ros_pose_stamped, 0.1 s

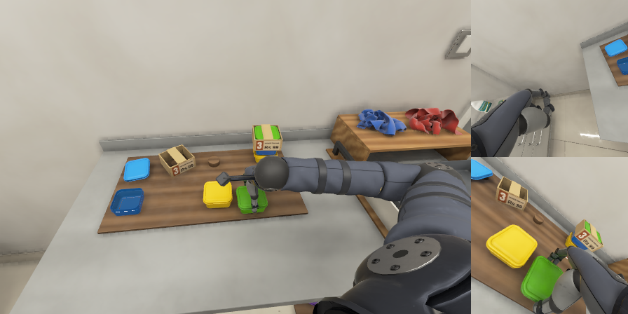R 451 -332 51, 2 -1 -100, 88 -47 2, 83, tips 15 -3 124, 24 95 125, 6 96 125, -10 43 56, -22 42 51. L 528 333 276, -3 0 -100, -100 -2 3, 0, tips 33 -78 95, 28 -110 122, 5 -40 64, -10 -37 59, -22 -38 55. Base. Head -34 40. Camera 120 -48 563, 63 -43 -64, -56 -83 0
right_pose: {position: {x: 0.4511, y: -0.3324, z: 0.0507}, orientation: {x: 0.857, y: 0.516, z: 0.005, w: 0.007}}
right_gripper: {position: 0.0833}
right_thumb: {thumb_x: 0.0149, thumb_y: -0.0028, thumb_z: 0.1240}
right_index: {index_x: 0.0239, index_y: 0.0953, index_z: 0.1254}
right_middle: {middle_x: 0.0059, middle_y: 0.0957, middle_z: 0.1250}
right_ring: {ring_x: -0.0101, ring_y: 0.0433, ring_z: 0.0556}
right_little: {little_x: -0.0220, little_y: 0.0420, little_z: 0.0511}
left_pose: {position: {x: 0.5280, y: 0.3328, z: 0.2763}, orientation: {x: 0.713, y: -0.701, z: -0.009, w: 0.012}}
left_gripper: {position: 0.0000}
left_thumb: {thumb_x: 0.0330, thumb_y: -0.0781, thumb_z: 0.0947}
left_index: {index_x: 0.0285, index_y: -0.1099, index_z: 0.1216}
left_middle: {middle_x: 0.0053, middle_y: -0.0404, middle_z: 0.0638}
left_ring: {ring_x: -0.0100, ring_y: -0.0372, ring_z: 0.0592}
left_little: {little_x: -0.0220, little_y: -0.0378, little_z: 0.0546}
base: {forward: 0.0000, left: 0.0000, turn_left: 0.000}
head: {pan: -0.599, tilt: 0.698}

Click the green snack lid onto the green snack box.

right_pose: {position: {x: 0.4510, y: -0.3321, z: 0.0500}, orientation: {x: 0.857, y: 0.516, z: 0.005, w: 0.007}}
right_gripper: {position: 0.0686}
right_thumb: {thumb_x: 0.0149, thumb_y: 0.0114, thumb_z: 0.1252}
right_index: {index_x: 0.0229, index_y: 0.0885, index_z: 0.1262}
right_middle: {middle_x: 0.0059, middle_y: 0.0902, middle_z: 0.1250}
right_ring: {ring_x: -0.0102, ring_y: 0.0436, ring_z: 0.0553}
right_little: {little_x: -0.0216, little_y: 0.0420, little_z: 0.0512}
left_pose: {position: {x: 0.5286, y: 0.3325, z: 0.2761}, orientation: {x: 0.713, y: -0.701, z: -0.010, w: 0.012}}
left_thumb: {thumb_x: 0.0330, thumb_y: -0.0780, thumb_z: 0.0947}
left_index: {index_x: 0.0280, index_y: -0.1095, index_z: 0.1219}
left_middle: {middle_x: 0.0053, middle_y: -0.0404, middle_z: 0.0646}
left_ring: {ring_x: -0.0100, ring_y: -0.0373, ring_z: 0.0594}
left_little: {little_x: -0.0218, little_y: -0.0378, little_z: 0.0547}
